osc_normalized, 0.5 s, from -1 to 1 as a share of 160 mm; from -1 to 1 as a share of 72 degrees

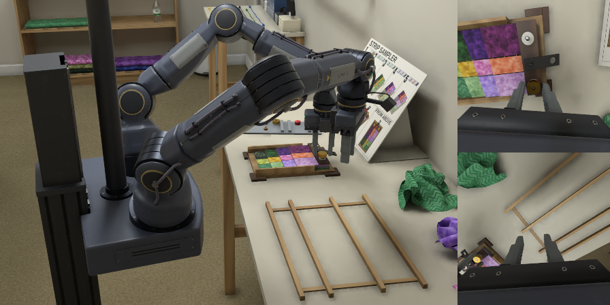R 510 -214 1016, 0 0 -100, -66 -75 0, 37. L 564 22 909, 0 0 -100, 93 -38 0, 32. Base. Camera -131 -1337 1629, 26 86 -43, 95 -30 -1

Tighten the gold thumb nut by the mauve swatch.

[0.000, 0.000, 0.000, 0.000, 0.000, 0.000, 0.33, 0.001, -0.001, 0.002, -0.001, -0.003, 0.781, 0.43, 0.000, 0.000, 0.000]
